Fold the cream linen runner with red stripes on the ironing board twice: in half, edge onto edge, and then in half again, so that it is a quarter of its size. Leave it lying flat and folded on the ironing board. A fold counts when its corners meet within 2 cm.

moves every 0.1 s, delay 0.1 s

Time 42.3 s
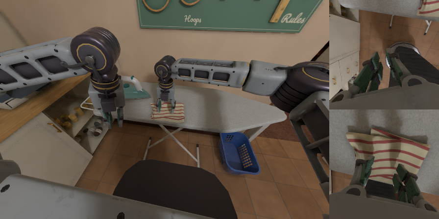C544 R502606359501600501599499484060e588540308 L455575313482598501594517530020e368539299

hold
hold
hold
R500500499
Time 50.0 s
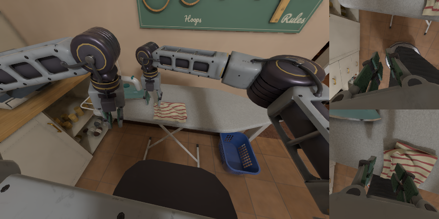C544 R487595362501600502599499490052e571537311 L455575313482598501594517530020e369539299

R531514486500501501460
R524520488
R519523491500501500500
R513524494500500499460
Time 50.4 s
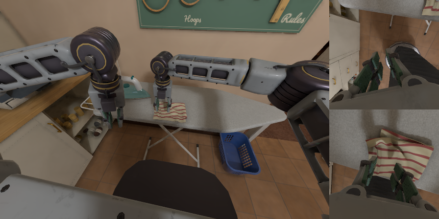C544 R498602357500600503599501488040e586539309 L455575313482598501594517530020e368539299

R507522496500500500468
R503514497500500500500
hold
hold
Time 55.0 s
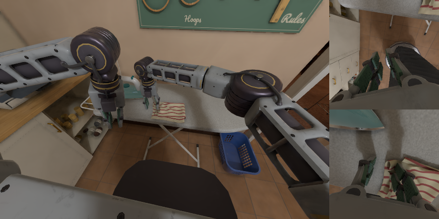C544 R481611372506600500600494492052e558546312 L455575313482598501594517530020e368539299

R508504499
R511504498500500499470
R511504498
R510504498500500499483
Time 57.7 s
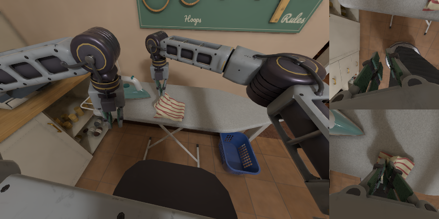C544 R497586375506600500599494489007e571535311 L455575313482598501594517530020e368539299

R532475496499502500500
R531478496499502500500
R519487497
hold
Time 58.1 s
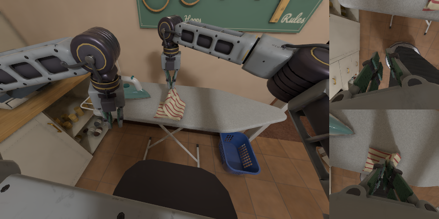C544 R508576374505600500599495486007e582530308 L455575313482598501594517530020e368539299

R501500499
R500501499500500499500
hold
hold
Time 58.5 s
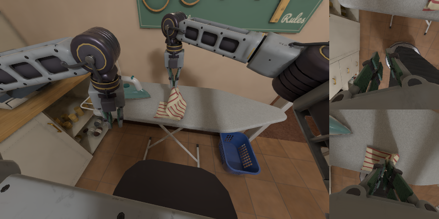C544 R511574374506600500599494486007e583529307 L455575313482598501594517530020e368539299

hold
hold
R501500499
hold
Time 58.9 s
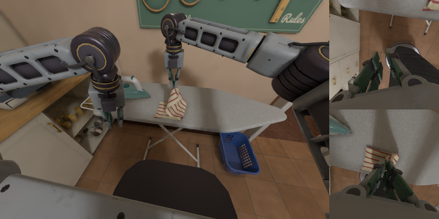C544 R511574374506600500599494486007e582529307 L455575313482598501594517530020e368539299

hold
hold
hold
hold
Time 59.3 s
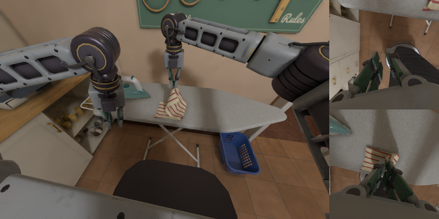C544 R511574374506600500599494486007e583529307 L455575313482598501594517530020e368539299

hold
hold
R506503497499501493500
R513505494498502487500
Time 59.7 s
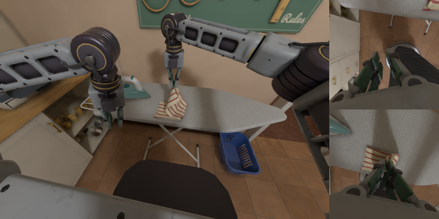C544 R511574374506600500599494486007e583529307 L455575313482598501594517530020e368539299

R514506493497502484500
R515507492497501483500e482489500
R515509492497501483500e481484498
R515508493497501483500e480485497
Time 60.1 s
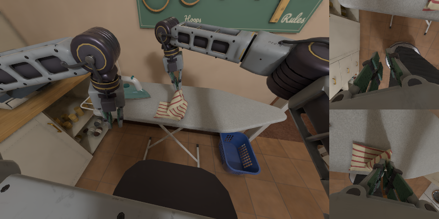C544 R517577371527596496595472484007e577526308 L455575313482598501594517530020e368539299

R515508494497500483500e479488497
R514509494498500484500e478489498
R514510493498500484500e478491498
R514511493497500483500e476494498
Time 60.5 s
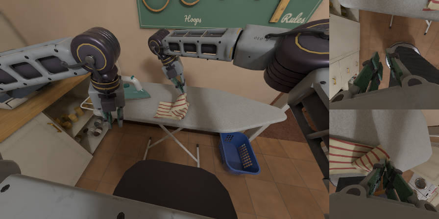C544 R523581369550586492585449485007e568520306 L455575313482598501594517530020e368539299

R514513494497500483500e475498499
R513512494497500485500e479502500
R508508496499500491500
R503502498500500497500
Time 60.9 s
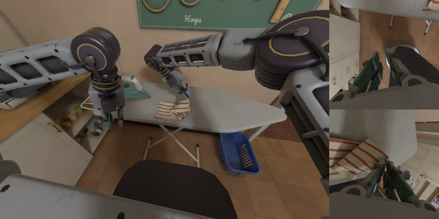C544 R529586367569571488570430488007e559519306 L455575313482598501594517530020e369539299

hold
hold
hold
hold
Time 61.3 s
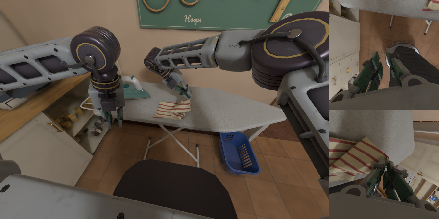C544 R530586367571569488568428488007e558519306 L455575313482598501594517530020e368539299

hold
R513491499501500507500
R525481498502500514500
R531479497503500518500
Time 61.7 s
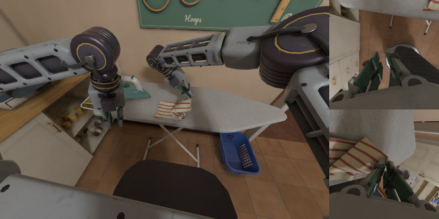C544 R533583367567574489572432487007e562518305 L455575313482598501594517530020e369539299

R528485496503500518500
R527491498503500517500
R527496499503499517500
R527503499502499517500
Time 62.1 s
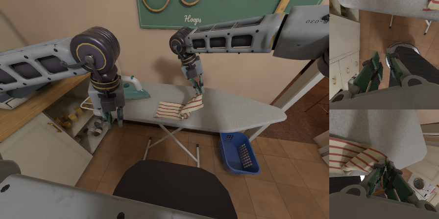C544 R545578366545589493587454485007e585511299 L455575313482598501594517530020e368539299

R527507498502500517500
R526512498502500517500
R526514498503499517500e543512480
R525516499503499518500
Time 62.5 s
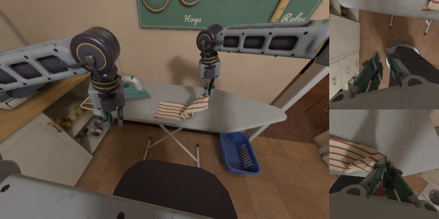C544 R556582366522598497596478485007e605514292 L455575313482598501594517530020e368539299

R523518498503500518500
R523523498503500517500
R523527498503500517500
R522531498502500516500
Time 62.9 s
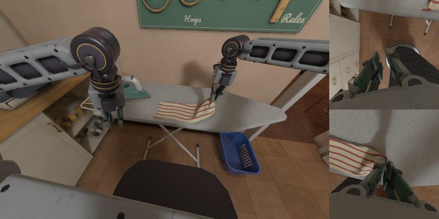C544 R565589366499600501599501485007e623522283 L455575313482598501594517530020e368539299

R520534498502500515500
R515535498503500513500e518523486
R511532498502500510500
R505519499501500506500
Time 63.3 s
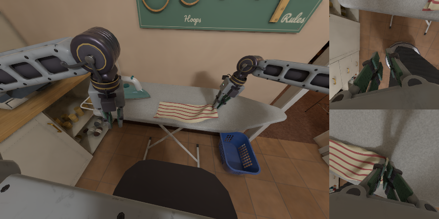C544 R574605365475597504596526485007e634534275 L455575313482598501594517530020e368539299

R502507499
R500500499
hold
hold
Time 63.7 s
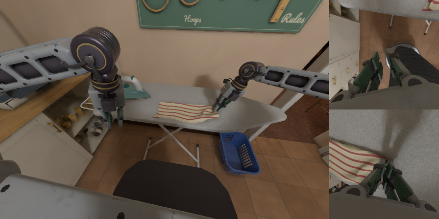C544 R575608365471596505595529486006e636537273 L455575313482598501594517530020e368539299

hold
R499500499
R498500499
hold
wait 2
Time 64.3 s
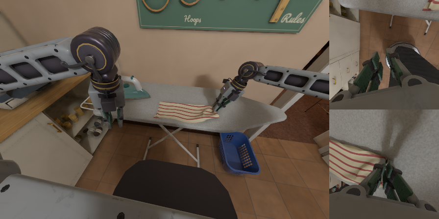C544 R574608365471596505595529486006e635537274 L455575313482598501594517530020e368539299

R496484497495500501500
R492469494490500502500
R490467492487500502500
R490475488486500502500
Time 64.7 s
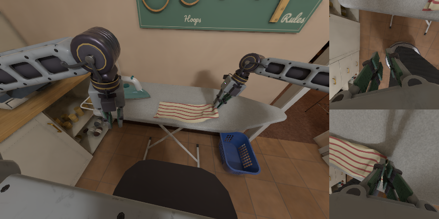C544 R572600364470595496594529483006e634535275 L455575313482598501594517530020e368539299

R490480481487500502500
R491484477488500502500e496493503
R494491483492500501500
hold
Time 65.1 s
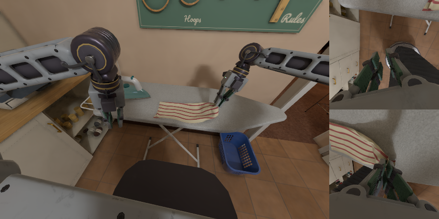C544 R568592356467592479593528477006e631533278 L455575313482598501594517530020e368539299

R500501498499500500490
hold
hold
hold
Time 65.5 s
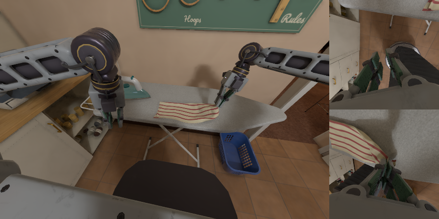C544 R568592356467592477593528477003e631532278 L455575313482598501594517530020e368539299

hold
R491489489497500501500
R484480478495500502500
R486487471496500501500
R494501473
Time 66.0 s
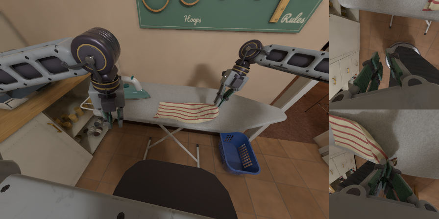C544 R565588351466590474593528476003e631531277 L455575313482598501594517530020e368539299

R505515492
R515522515500500500500e496505507
R519522528503500499500
R518519532506500499500
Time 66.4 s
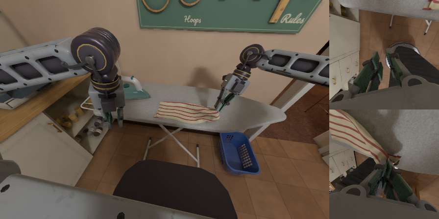C544 R566592348465590473593528475003e633533276 L455575314482598501594517530020e368539299

R517519531509500498500
R516522529511500498500
R516525523514500497500
R514525516515500497500e508505491
